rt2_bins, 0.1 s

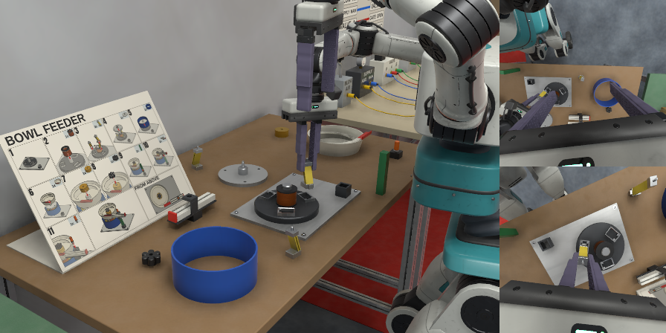R 391 73 107, -2 10 -100, 66 74 6, 21. L 295 328 364, 0 0 -100, 0 100 0, 128. Base. Camera -3 1279 640, 38 -84 -39, -91 -42 0

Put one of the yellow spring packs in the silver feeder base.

0 128 129 127 128 128 128 254 128 128 128 128 128 128 0 128 128 128
